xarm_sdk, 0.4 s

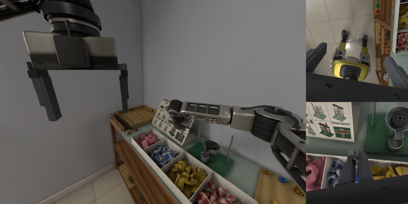R 581 -349 1063, 37 -49 -79, -79 -61 0, 8. L 341 30 1315, 0 0 -100, 0 -100 0, 110. Base. Camera 130 -27 1389, 91 -28 -30, -29 -96 0
right.set_servo_cartesian([581.4, -349.0, 1063.0, -180.0, -38.0, -52.6])
right.set_gripper_position(63)
left.set_servo_cartesian([340.8, 30.5, 1315.4, -180.0, 0.1, 0.0])
left.set_gripper_position(850)
base.move(0.0, 0.0, 0.0)

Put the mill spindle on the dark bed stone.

right.set_servo_cartesian([581.4, -348.7, 1063.5, -180.0, -38.0, -52.6])
right.set_gripper_position(0)
left.set_servo_cartesian([340.3, 30.4, 1315.5, -180.0, 0.0, 0.0])
base.move(35.4, -3.3, -11.2)
